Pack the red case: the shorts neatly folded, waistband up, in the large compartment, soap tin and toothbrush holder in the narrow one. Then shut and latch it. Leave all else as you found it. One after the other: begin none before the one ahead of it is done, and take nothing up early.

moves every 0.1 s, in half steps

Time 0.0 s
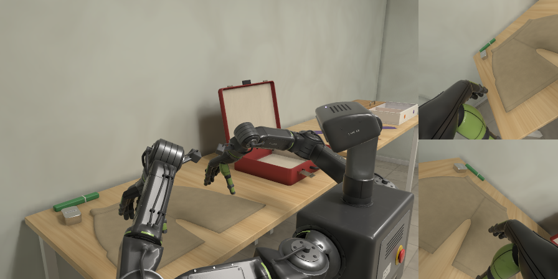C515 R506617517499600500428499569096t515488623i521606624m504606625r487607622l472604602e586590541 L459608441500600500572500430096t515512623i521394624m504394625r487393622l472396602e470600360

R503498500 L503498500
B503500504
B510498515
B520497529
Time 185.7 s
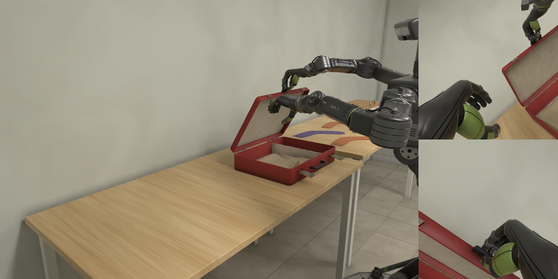C515 R596555682465587534437451560004t515534624i521553625m504553625r488558621l472550609e699533683 L569572582467576555539565435042t515482625i521424625m504425625r487424621l472422609e621558469

R477498516 B485498500
R478498515 B485498500
R480498513 B486497500
R481498512 B487497500
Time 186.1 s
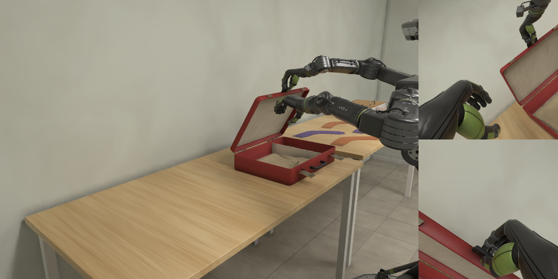C515 R596555682465587534437451560004t515534624i521553625m504553625r488558621l472550609e701534678 L575572578467576555540565435042t515482625i521424625m504425625r487424621l472422609e626558465

R481498512 B488498500
R481498512 B488498500
R483498511 B488498500
R484498509 B489498500
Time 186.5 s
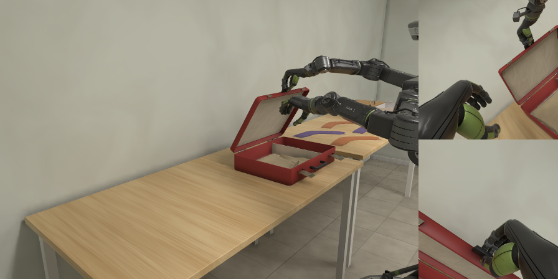C515 R596555682465587534437451561004t515534624i521553625m504553625r488558621l472550609e702535673 L579572575467576555540565435042t515482625i521424625m504425625r487424621l472422609e631558462

R487498509t503511496 B491498500
R487496509 B491499500
R488496508 B492499500
R490496504 B493499499
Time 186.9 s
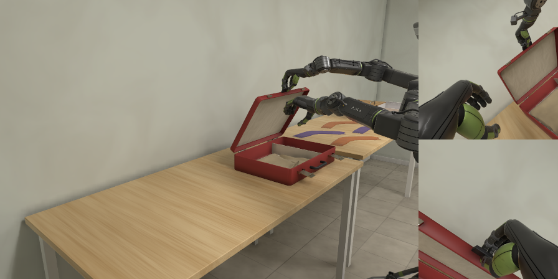C515 R596555682465587534437451561004t515534624i521553625m504553625r488558621l472550609e703536669 L583572573467576555539565435042t515482625i521424625m504425625r487424621l472422609e634558460

R493496504 B494499500
R493496504 B495499500
R494496503 B496499500
R497496503e499494496 B496499500
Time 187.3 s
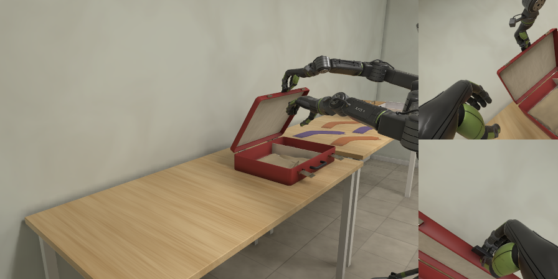C515 R596555682465587534437451561004t515534624i521553625m504553625r488558621l472550609e703536667 L585572572467576555539565435042t515482625i521424625m504425625r487424621l472422609e636559459

R499496501
B499500500
hold
hold
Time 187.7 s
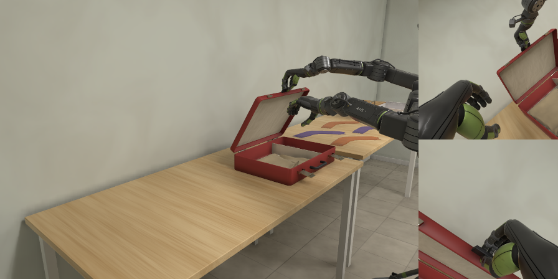C515 R596555682465587534437451561004t515534624i521553625m504553625r488558621l472550609e704535666 L585572571467576555539565435042t515482625i521424625m504425625r487424621l472422609e637558458

R504498499
R510504493503500503500
R519512485504500504500
R529520476504500507500
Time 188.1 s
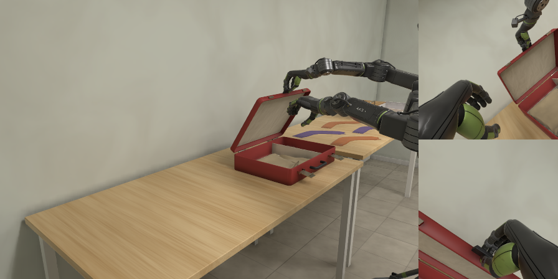C515 R598557680463586536438448559004t515534624i521553625m504553625r488558621l472550609e706536668 L585572571467576555539565435042t515482625i521424625m504425625r487424621l472422609e637558458

R537528469505500509500
R541534462507500507500
R544540459507500507500e522516518
R545546458507500507500e521516516
